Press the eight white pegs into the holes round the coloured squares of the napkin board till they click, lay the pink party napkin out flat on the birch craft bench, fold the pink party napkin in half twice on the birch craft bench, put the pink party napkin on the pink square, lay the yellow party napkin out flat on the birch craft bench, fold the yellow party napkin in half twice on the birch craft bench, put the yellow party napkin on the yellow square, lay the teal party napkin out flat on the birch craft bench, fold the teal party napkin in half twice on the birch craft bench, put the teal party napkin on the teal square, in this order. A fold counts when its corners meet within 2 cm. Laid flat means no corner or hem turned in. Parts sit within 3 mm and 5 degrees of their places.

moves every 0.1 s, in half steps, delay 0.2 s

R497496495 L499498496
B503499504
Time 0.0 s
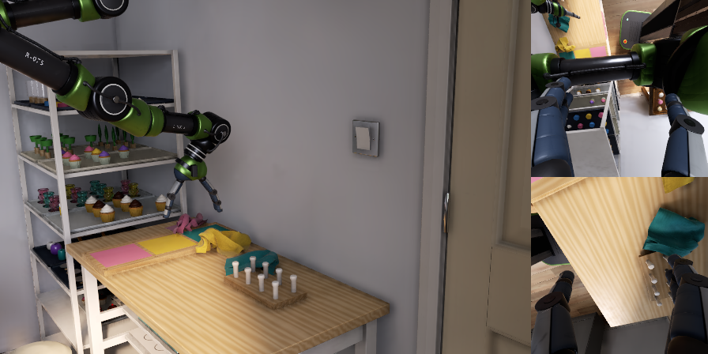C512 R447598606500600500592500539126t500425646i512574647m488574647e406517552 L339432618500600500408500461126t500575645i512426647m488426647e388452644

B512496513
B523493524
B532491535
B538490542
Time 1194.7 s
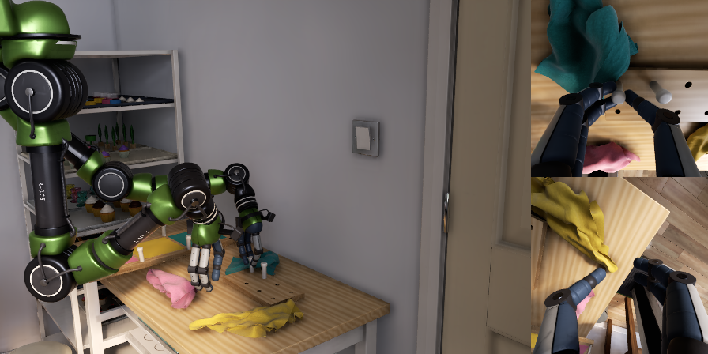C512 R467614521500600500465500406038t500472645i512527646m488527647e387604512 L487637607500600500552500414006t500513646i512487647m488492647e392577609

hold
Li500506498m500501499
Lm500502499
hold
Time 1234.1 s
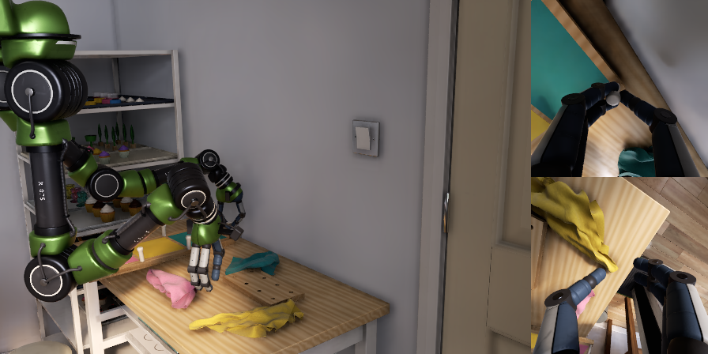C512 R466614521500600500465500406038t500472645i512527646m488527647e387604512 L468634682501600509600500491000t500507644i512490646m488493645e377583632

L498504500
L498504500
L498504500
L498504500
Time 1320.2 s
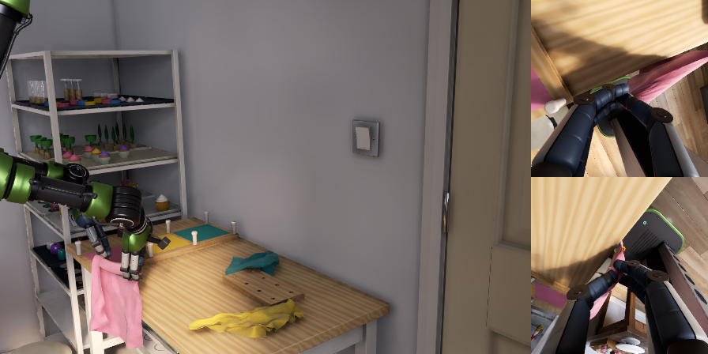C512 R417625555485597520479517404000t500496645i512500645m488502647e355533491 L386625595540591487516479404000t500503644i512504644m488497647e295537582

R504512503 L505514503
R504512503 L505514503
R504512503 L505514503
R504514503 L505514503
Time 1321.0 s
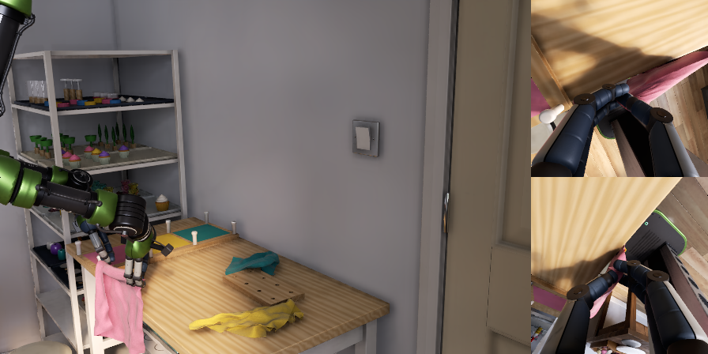C512 R418629556485596521479518404000t500496645i512500645m488502647e358535493 L388629596540591487516479404000t500503644i512504644m488496647e299538584

R505512503 L505512505500502500500
R507512505 L507512505
R507512505 L507512505
R507510505 L509510506
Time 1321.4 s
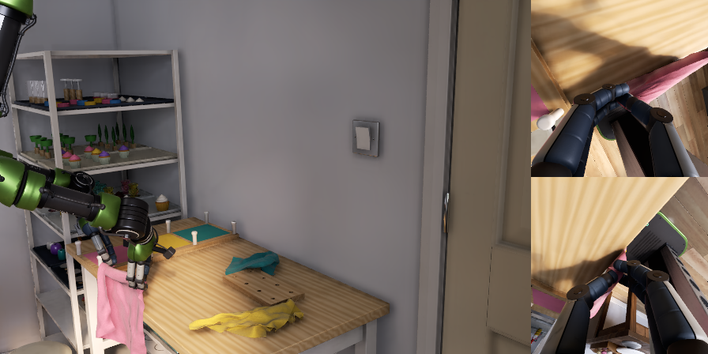C512 R419631557485596521479518404000t500496645i512500645m488502647e359536493 L389632597540591487516479404000t500503644i512504644m488496647e300539584

R507510505 L507512505
R507510505 L509510506
R509508506 L509510506
R509508506 L509510506
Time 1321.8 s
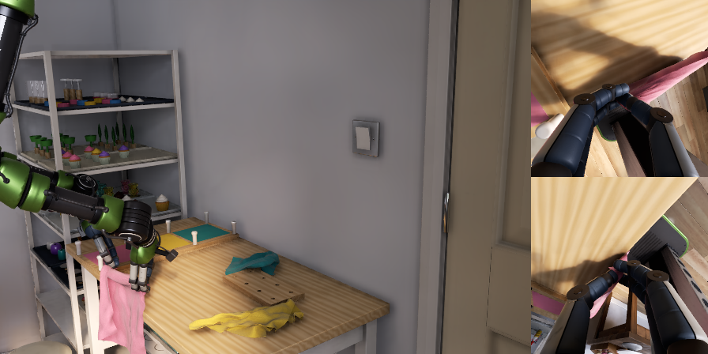C512 R421633558485596521479518404000t500496645i512500645m488502647e361537494 L390634598540591486515479403000t500503644i512504644m488496647e303540586

R509508504 L511508506
R509508504 L509508508
R511508506 L509508508
R511508506 L511508508
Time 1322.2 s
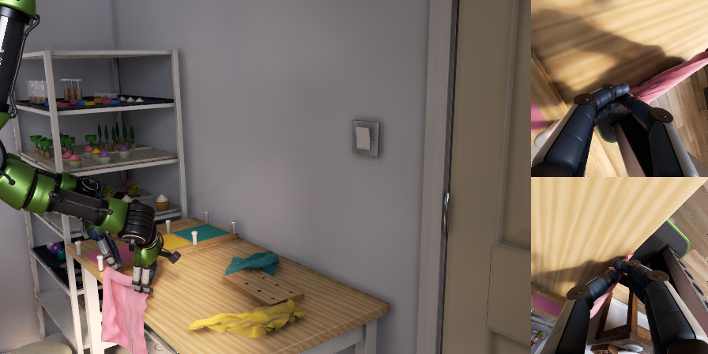C512 R422635559484596521479518404000t500496645i512500645m488502647e364538495 L392635599540591487515479403000t500503644i512504644m488496647e305541587

R509508506 L511508508
R507508505 L511508506
R507506507 L509508506
R509506508 L509506508
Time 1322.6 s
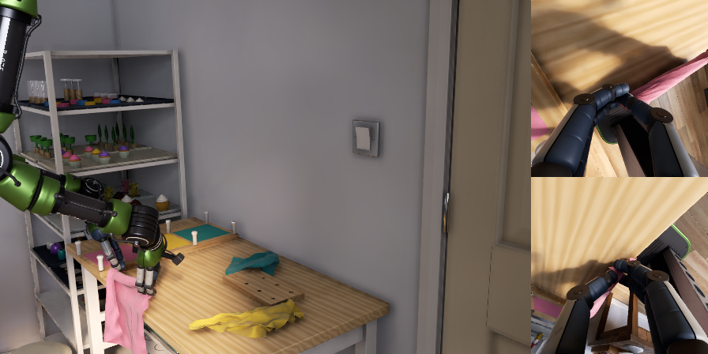C512 R424636560484596521479518404000t500496645i512500645m488502647e366539496 L394637600540591486515479403000t500503644i512504644m488496647e308541588

R509506506 L509506508
R511506506 L509506508
R509506506 L509506508
R509506506 L509506508
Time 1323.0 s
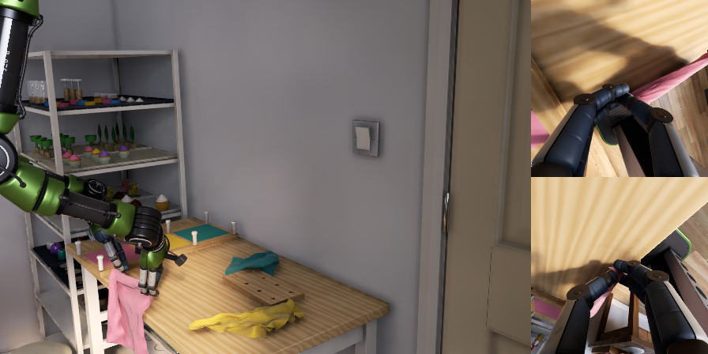C512 R425638561485596521479518404000t500496645i512500645m488502647e368539497 L395638601540591486515479403000t500503644i512504644m488496647e310542589

R509506506 L509506508
R511504508 L511506506
R513504509 L511506506
R511504508 L511506506
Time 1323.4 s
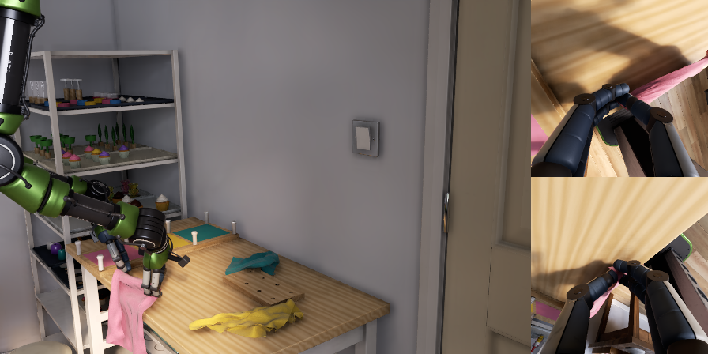C512 R427639562484596521479518404000t500496645i512500645m488502647e370540498 L397639603540591486515479403000t500503644i512504644m488497647e312542591

R511506508 L511504508
R511504508 L511504508
R513502509 L511504508
R511502508 L511502508
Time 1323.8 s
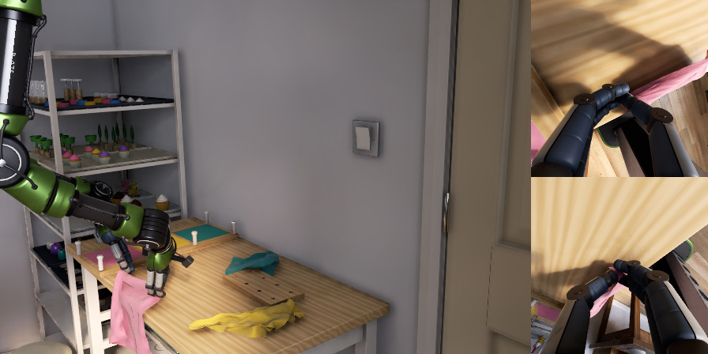C512 R429640564484596521479518404000t500496645i512500645m488502647e372541499 L399640604540591487515479403000t500503644i512504644m488497647e314543592

R511502508 L511500508
R511502508 L511500506
R513500509 L511502506
R513500509 L511502506t500470479
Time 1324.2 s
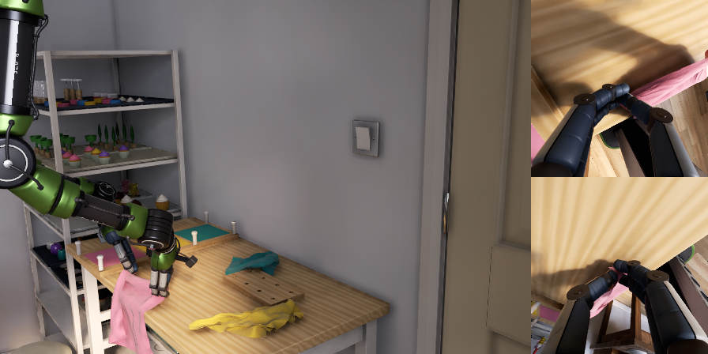C512 R431640565484596521479518404000t500496645i512500645m488502647e374541500 L401641605540591486515479403000t500503644i512504644m488497647e316543593

R511500508 L511500508
R511500508 L511500508
R511500508 L511500508
R513500509 L511500508
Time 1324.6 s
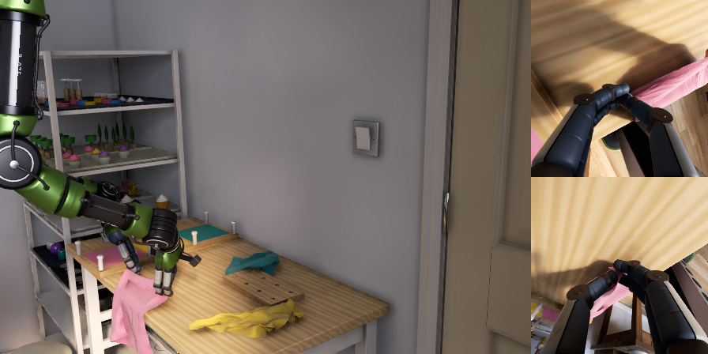C512 R433641567485596521479518404000t500496645i512500645m488502647e376542501 L403641607540591486515479403000t500503644i512504644m488496647e319543595

R513500509 L511500508
R511498508 L511500508
R509500508 L511500508
R511500506 L511500508
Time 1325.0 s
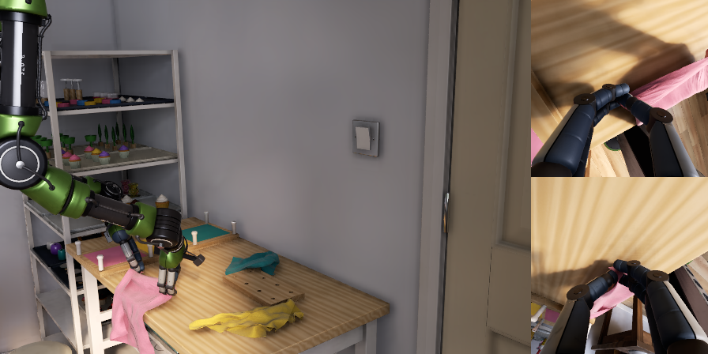C512 R435641569485596521479518404000t500496645i512500645m488502647e379542503 L405641608540591486515479403000t500503644i512504644m488496648e321544596

R511500506 L511500508
R511498508 L511500508
R511498508 L511500508
R511498508 L511498508
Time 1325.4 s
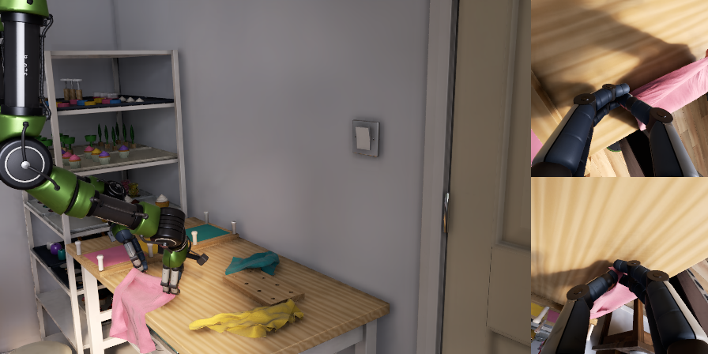C512 R437641570484596521479518404000t500496645i512500645m488502647e380543504 L407641610540591486515479403000t500503644i512504644m488496648e323544597

R511500506 L511498508
R509500506 L511500508
R511500508 L511500508
R511500508 L511500508
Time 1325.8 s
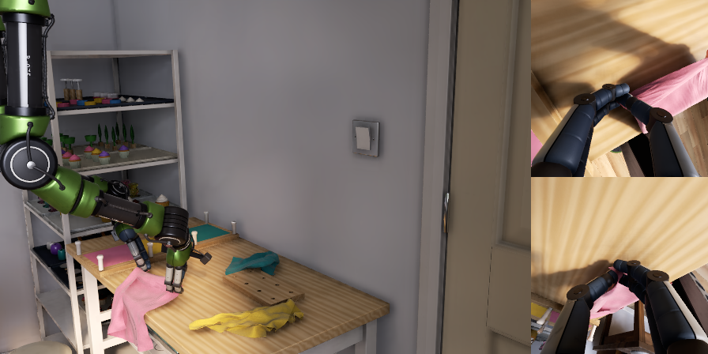C512 R439641572484596521479518404000t500496645i512500645m488502647e382543505 L409641611540591486515479403000t500503644i512504644m488496648e325544598

R511500508 L511498508
R511500506 L511500508
R511498506 L511500508
R511498506 L511500508
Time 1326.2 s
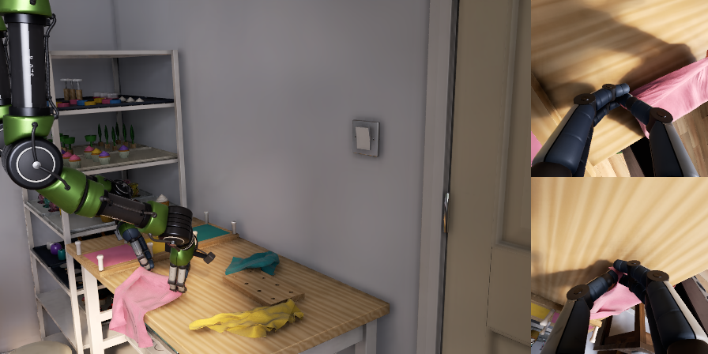C512 R441641573484596521479518404000t500496645i512500645m488502647e384543506 L411642613540591486515479403000t500503644i512504644m488496648e327544600

R511500508 L511500508
R511500508 L509500506
R511500508 L509500506
R511500506 L509500508
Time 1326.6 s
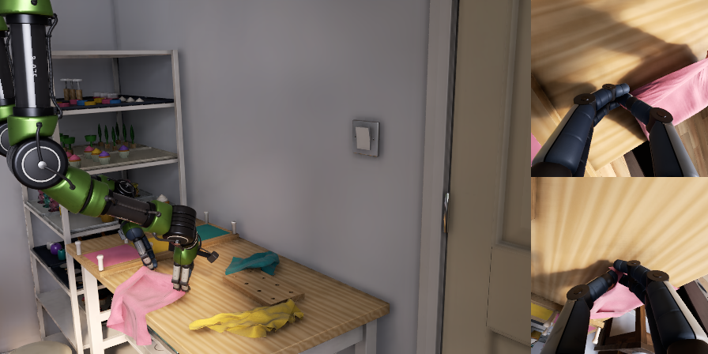C512 R443641574484596521479518404000t500496645i512500645m488502647e386544507 L413642614540591486515479403000t500503644i512504644m488496648e329544601

R511500506 L511500508
R511498506 L511500508
R509498508 L511500508
R509498508 L511500508
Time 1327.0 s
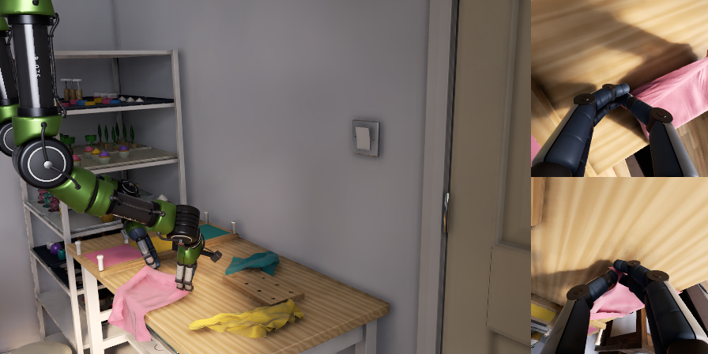C512 R445641576484596521479518404000t500496645i512500645m488502647e388544508 L415642616540591486515479403000t500503644i512504644m488496648e331544603

R509500508 L511500508
R511498508 L511498508
R511498508 L511498508
R511498508 L511498508
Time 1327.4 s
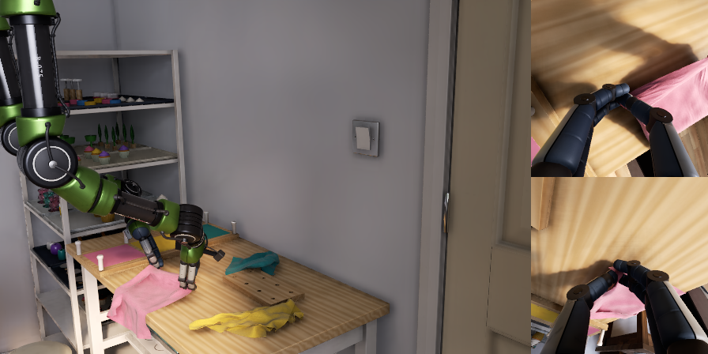C512 R447641577485596521479518404000t500496645i512500645m488502647e390544510 L417642617540591486515479403000t500503644i512504644m488496648e334544604

R511500508 L511500508
R511500508 L511500506
R511498508 L511500508
R511500506 L511500508
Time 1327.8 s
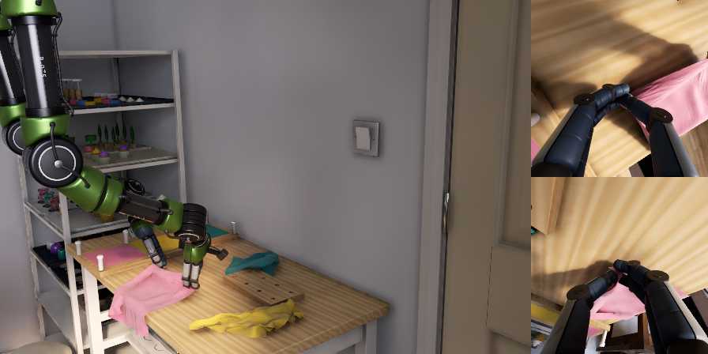C512 R449641579484596521479518404000t500496645i512500645m488502647e392544511 L419642619540591486515479403000t500503644i512504644m488496648e336543606

R509500506 L509500508
R511500506 L509500508
R511500508 L511500508
R511500508 L511500508
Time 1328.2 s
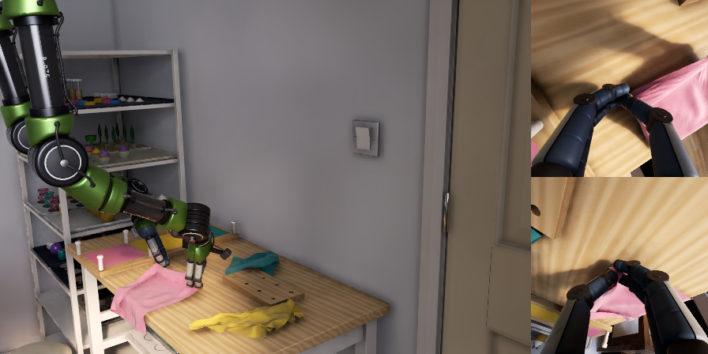C512 R451641580484596521479518404000t500496645i512500645m488502647e394544512 L421642620540591486515479403000t500503644i512504644m488496648e338543607

R511500508 L509500506
R511500508 L509500506
R511500508 L511500506
R511500508 L511500508
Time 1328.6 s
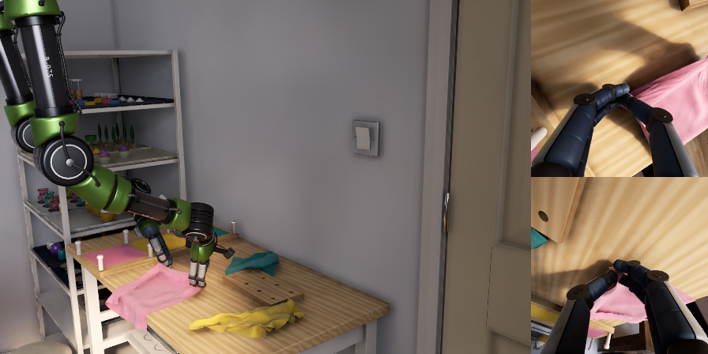C512 R453642582484596521479518404000t500496645i512500645m488502647e397544514 L423643622540591486515479403000t500503644i512504644m488496648e341542609

R511500506 L511500508
R511500508 L509502508
R511500508 L509500508
R511500508 L509500508
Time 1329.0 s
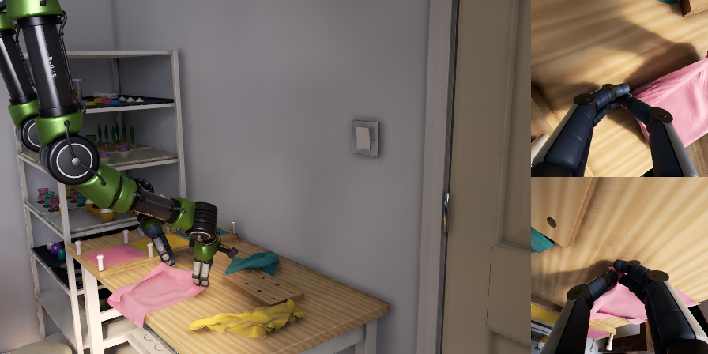C512 R455642583484596521479518404000t500496645i512500645m488502647e399544515 L425643623540591486515479403000t500503644i512504644m488496648e343542610

R511500508 L509500506
R509500508 L511500506
R509502508 L511500508
R511500508 L511500508
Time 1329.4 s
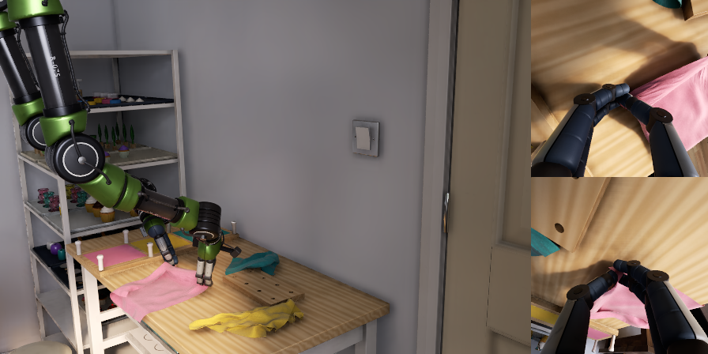C512 R457642585485596521479518404000t500496645i512500645m488502647e401543517 L426643624540591486515479403000t500503644i512504644m488496648e346541612

R511500508 L510500510
R511500506 L513498509
R509502506 L513498509
R511500506 L511500508
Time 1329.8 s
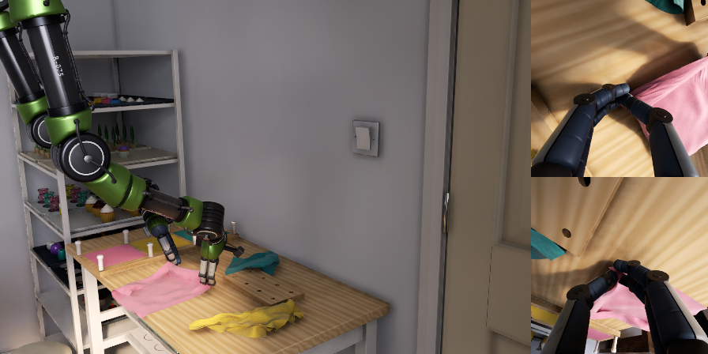C512 R459642586485596521479518404000t500496645i512500645m488502647e404543518 L428644626540591486515479403000t500503644i512504644m488496648e349540614

R511500508 L511500508
R509500508 L511500508
R509500508 L509500506
R509500508 L511500506
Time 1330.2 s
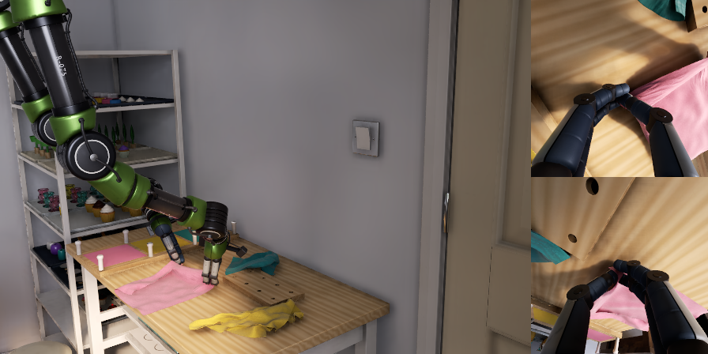C512 R461643588484596521479518404000t500496645i512500645m488502647e406543520 L431644628540591487515479403000t500503644i512504644m488496648e352539616

R511500508 L511500508
R511500508 L511500508
R509500506 L509500508
hold
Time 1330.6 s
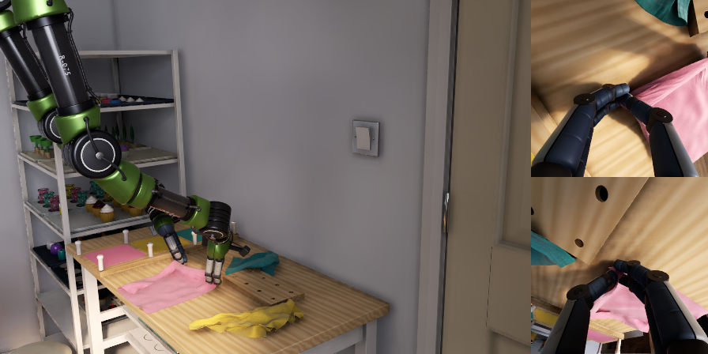C512 R462643589485596521479518404000t500496645i512500645m488502647e408542522 L433644629540591486515479403000t500503644i512504644m488496648e355537619

hold
hold
hold
hold
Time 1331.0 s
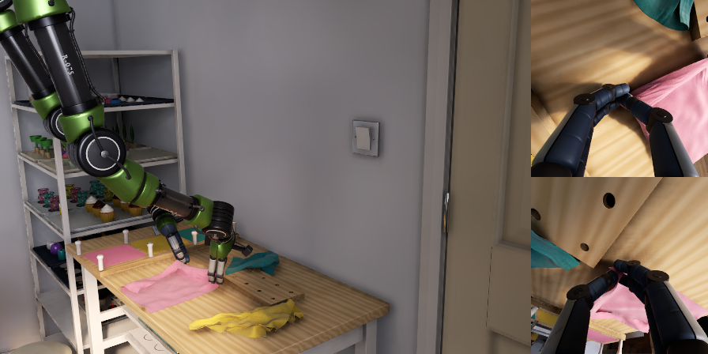C512 R464643590484596521479518404000t500496645i512500645m488502647e410542523 L434644630540591486515479403000t500503644i512504644m488496648e358536620

hold
L498498498
R498498498
R496498497
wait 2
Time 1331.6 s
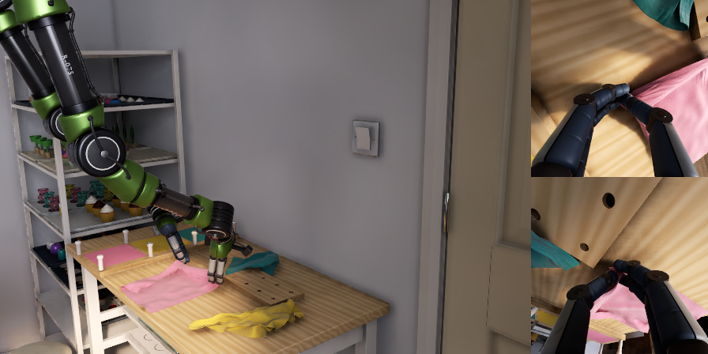C512 R464643590485596521479518404000t500496645i512500645m488502647e410542523 L434644630540591486515479403000t500503644i512504644m488496648e358536620

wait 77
Lt500471480i500517488m500528483
Lt500486490i500504496m500514491
Lt500512500i500482502m500488498
Lt500530502i500469503m500473499
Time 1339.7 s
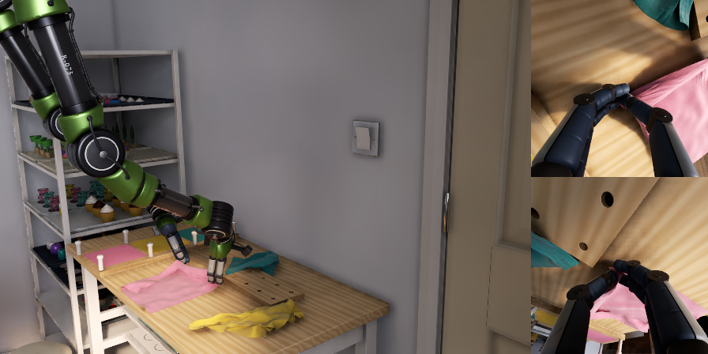C512 R464643590485596521479518404000t500496645i512500645m488502647e410542522 L434644630540591486515479403000t500503644i512504644m488496648e358536620

Lt500532503m500471500
Lt500526502i500474502m500476501
Lt500510500i500486500m500484500
Lm500487501
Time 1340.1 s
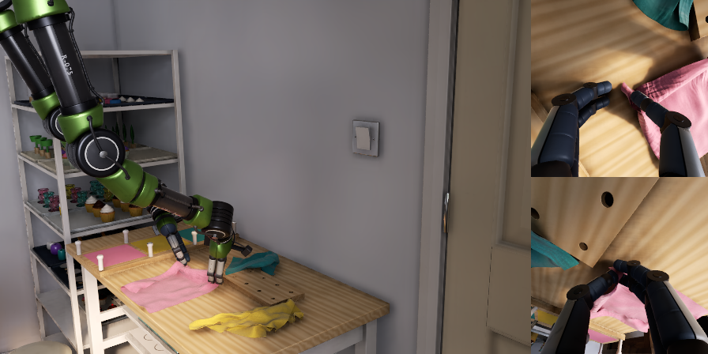C512 R464643590485596521479518404000t500496645i512500645m488502647e410542522 L434644630540591486515479403035t500529646i512478647m488476646e358536620

Lm500487501
Lt500499500m500488502
Lm500488502
Lm500487502
hold
Lm500486502
hold
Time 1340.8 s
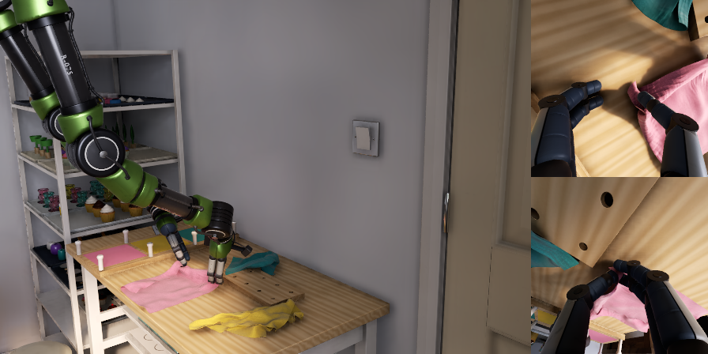C512 R463643590485596521479518404000t500496645i512500645m488502647e410542522 L434644630540591487515479403049t500534646i512467646m488469645e358536620

Lm500486503
Lm500486503
Lm500485503
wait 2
L493486505t500505500i500495500m500479502
L488468510498498500500t500513500i500487500m500468500
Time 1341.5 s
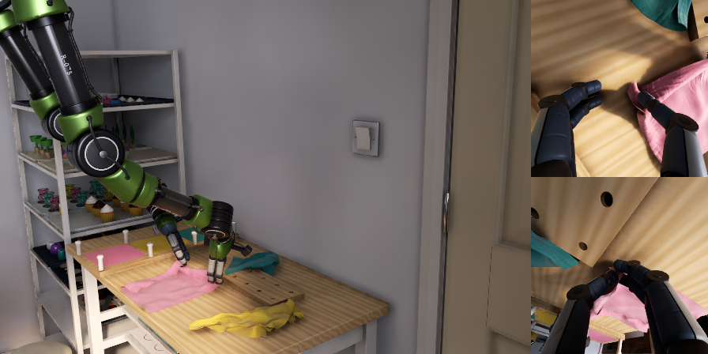C512 R463643590485596521479518404000t500496645i512500645m488502647e410542522 L434643630539591487515479403049t500534646i512467646m488469646e357537620

L485458505499492504500t500521500i500479500m500460495
L486454497500486510500t500526500i500474500m500473495
L489458486501480515500m500493499
L491462482501474516500m500505502
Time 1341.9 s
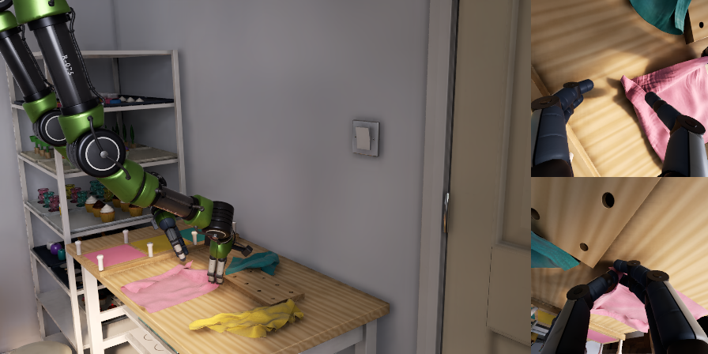C512 R464643590484596521479518404000t500496645i512500645m488502647e410542522 L433639631538591487518479404088t500549646i512452647m488435646e352539617

L492464480500472518500m500509502
L492466480500472520500
L492468480500472520500m500503501
L490470480500472520500
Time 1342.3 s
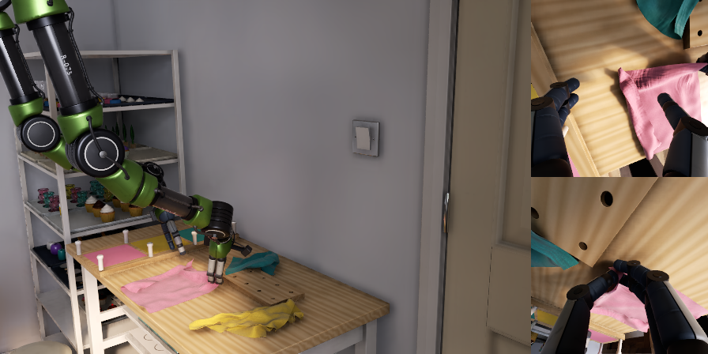C512 R463643590485596521479518404000t500496645i512500645m488502647e410542522 L431633628530595493534482408110t500564646i512437647m488435646e344542610

L492470480500472518500
L492472480500472518500
L492472480500470518500
L492472478500472520500
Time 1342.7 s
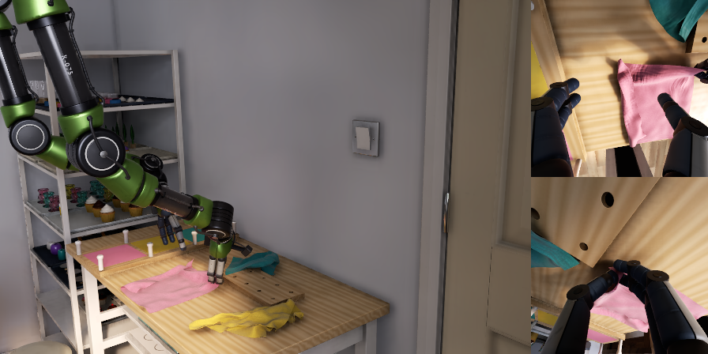C512 R464643590484596521479518404000t500496645i512500645m488502647e410542522 L430628625519598497550487414110t500564646i512437647m488437647e339543606

L492470478500472520500
L494468480500472520500
L493472482501476516500
L494478487500482512500
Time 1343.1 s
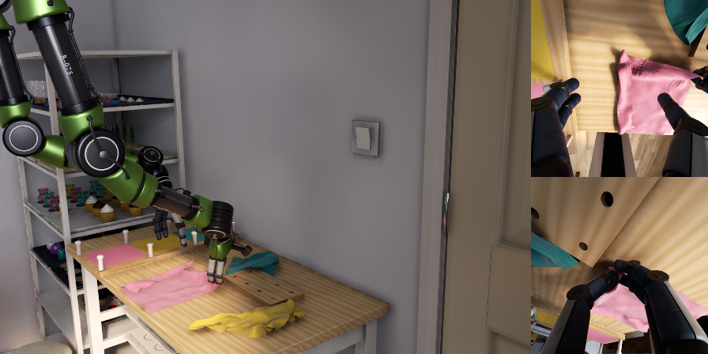C512 R463643590484596521479518404000t500496645i512500645m488502647e410542522 L428623622508600499565494424110t500564646i512437647m488437647e336543604

L496488491500488508500
L497494495499494504500
hold
L498498500
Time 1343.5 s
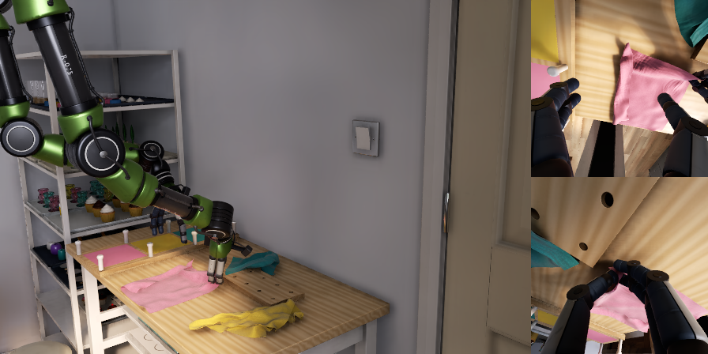C512 R464643590484596521479518404000t500496645i512500645m488502647e410542522 L427620620501600500573499431110t500564646i512437647m488437647e335544603

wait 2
L492502490498494500500t500493500i500508500m500508500
L486506479496486501500t500489500i500512500m500511500
L477512463493478503500t500489500i500512500m500511500
L472514454491472502500t500489500i500512500m500511500
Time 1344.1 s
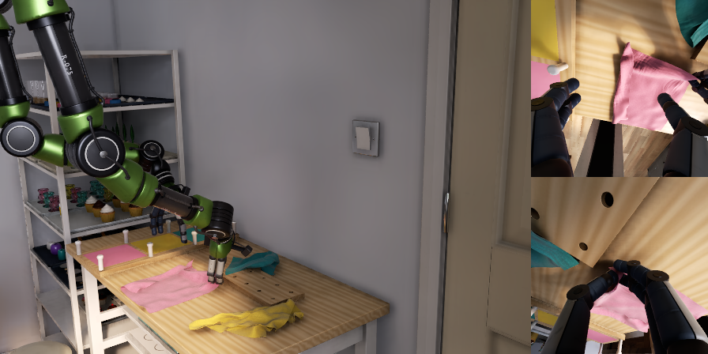C512 R464643590484596521479518404000t500496645i512500645m488502647e410542522 L427620619500600499573499432107t500563646i512438647m488438647e335544603

L468516447489468502500t500489500i500512500m500511500
L466518446487466502500t500489500i500512500m500511500
L466518446487466502500t500489500i500512500m500511500
L466518446487466502500t500489500i500512500m500512500
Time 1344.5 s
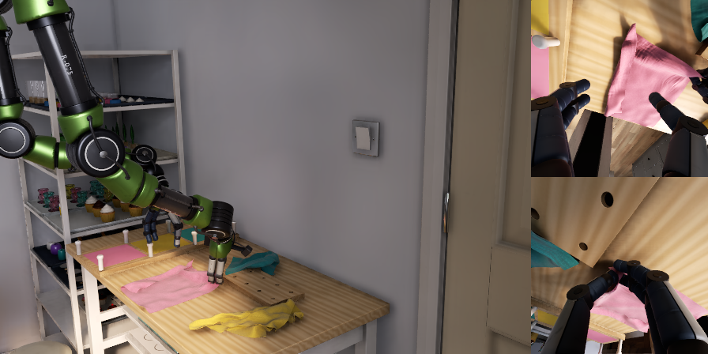C512 R464643590484596521479518404000t500496645i512500645m488502647e410542522 L423622613499600495583498444079t500549646i512454647m488452647e330544600

L466518444489466502500t500488500i500512500m500512500
L466518446489466502500t500488500i500506500m500512500
L467520449487466502500t500495500i500505500m500505500
L469522449487466502500t500498500i500501500
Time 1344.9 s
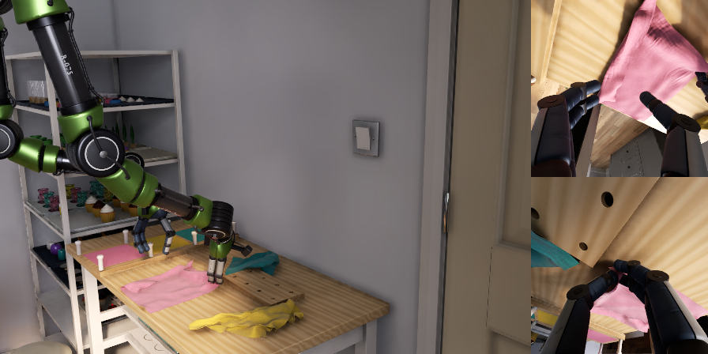C512 R464643590484596521479518404000t500496645i512500645m488502647e410542522 L418626603500599487592495462052t500536646i512467647m488466647e322544598

L471530451489466504500t500492498i500508499m500506499
L474538456490468508500t500497500i500503500m500503500
L477548461489468512500t500491498i500506499m500507499
L482554466489470514500t500502500i500499500m500499500
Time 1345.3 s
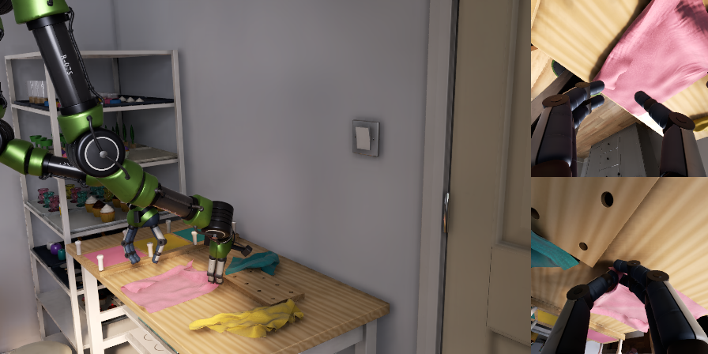C512 R463643590485596521479518404000t500496645i512500645m488502647e410542522 L413629595501598481598495481040t500529646i512472647m488472647e316543598

L487550473491476515500t500502500m500499500
L489540482492482511500
L492524488495488507500
hold
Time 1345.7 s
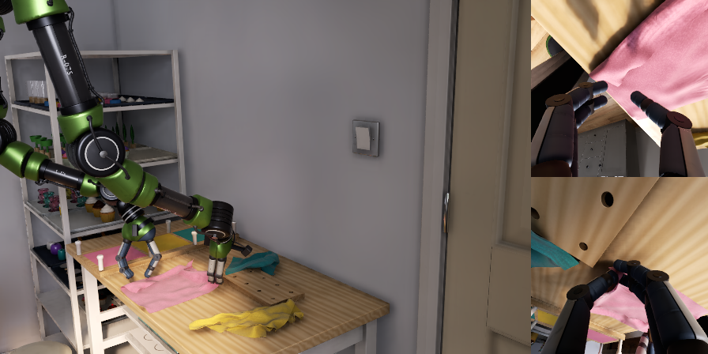C512 R464643590485596521479518404000t500496645i512500645m488502647e410542522 L410638589497597475600502498033t500525645i512475646m488475646e317543599

hold
hold
hold
hold
